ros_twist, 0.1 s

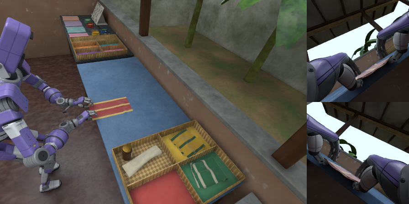R 501 -66 12, 78 24 -57, 55 17 82, 19, tips 15 30 124, 21 64 125, 4 64 125, -13 63 122. L 502 54 12, 78 -24 -57, -55 17 -82, 17, tips 16 -32 123, 21 -63 125, 4 -65 125, -13 -62 122. Base. Camera 416 -1060 1025, 40 64 -66, 89 -44 11

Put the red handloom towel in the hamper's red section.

right_twist: {linear: {x: 0.000, y: 0.000, z: 0.000}, angular: {x: 0.00, y: 0.00, z: 0.00}}
right_gripper: {position: 0.019}
right_thumb: {thumb_x: 0.011, thumb_y: 0.022, thumb_z: -0.002}
right_index: {index_x: 0.000, index_y: -0.013, index_z: -0.002}
right_middle: {middle_x: 0.000, middle_y: -0.012, middle_z: 0.004}
right_ring: {ring_x: 0.000, ring_y: -0.022, ring_z: 0.000}
left_twist: {linear: {x: -0.013, y: 0.005, z: -0.001}, angular: {x: 0.00, y: 0.00, z: 0.00}}
left_gripper: {position: 0.016}
left_thumb: {thumb_x: -0.012, thumb_y: 0.060, thumb_z: 0.014}
left_index: {index_x: 0.000, index_y: -0.050, index_z: 0.018}
left_middle: {middle_x: 0.000, middle_y: -0.005, middle_z: 0.010}
left_ring: {ring_x: 0.000, ring_y: 0.000, ring_z: 0.000}
cmd_vel: {linear: {x: 0.000, y: 0.000}, angular: {z: 0.00}}
